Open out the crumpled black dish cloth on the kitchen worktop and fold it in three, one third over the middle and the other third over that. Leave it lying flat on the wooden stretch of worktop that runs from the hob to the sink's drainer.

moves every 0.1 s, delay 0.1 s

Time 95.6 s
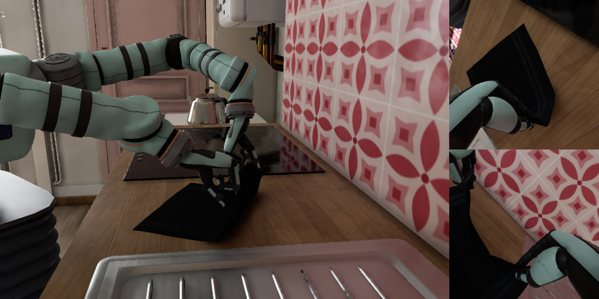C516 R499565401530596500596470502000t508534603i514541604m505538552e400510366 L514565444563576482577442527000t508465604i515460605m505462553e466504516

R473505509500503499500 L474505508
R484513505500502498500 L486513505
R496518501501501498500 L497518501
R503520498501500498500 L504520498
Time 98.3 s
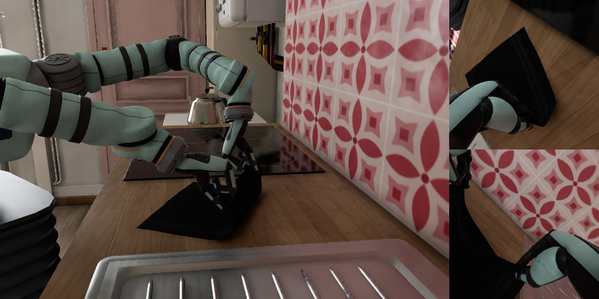C516 R502568402534594500594466499000t508534603i515541604m505538552e402514369 L517568446562576482578443527000t507465604i515461604m505462553e467506515

R497513501 L497513501e501501498
R492512502 L492512502
R489510503 L490509503
R488509503 L489509504
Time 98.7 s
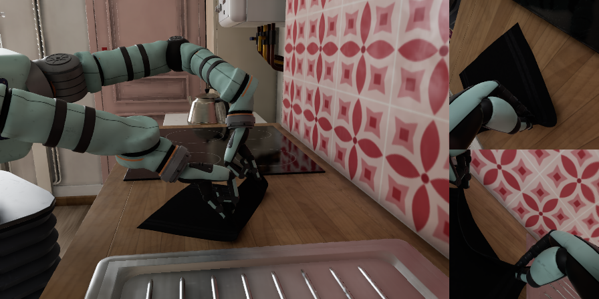C516 R501574402534594500594466499000t508534603i515541604m505538552e402517368 L516574446563576482577443527000t507465604i515461604m505462553e467507515

R490507502 L491507503
R492505501 L493505502
R495502501
L497499500
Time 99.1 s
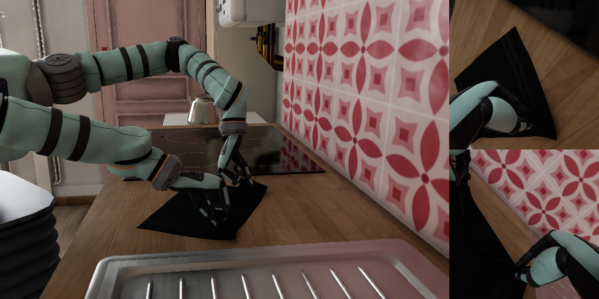C516 R498577403535594500594465499000t508534603i515541604m505538552e401518367 L513578448563576482577443527000t507465604i515461604m505462553e466507516

hold
hold
Rt507522490
Rt506513495i501492496m500499502 Lt507493498i501504498m500500502
Rt505493500i499511501m500499503 Lt506510501i498485502m500500505
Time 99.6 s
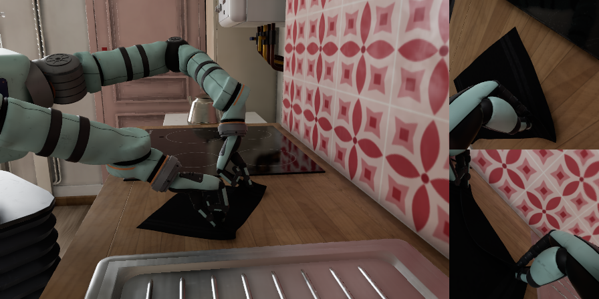C516 R498578403534594500594466499000t508534603i514541604m505538553e401518367 L513578448563576482577443527000t507465604i515460604m505462553e466507517

Rt505480501i498522501m500499508 L499497500t506521500i498474501m500502507
Rt505477501i498523501m500499505 Lt507525500i498474500m500501507
Rt502483501i499518501m500500503 Lt503517499i499483499m500500505
Rt500493500i500508500m500500502 Lt501507500i499488500m500500502
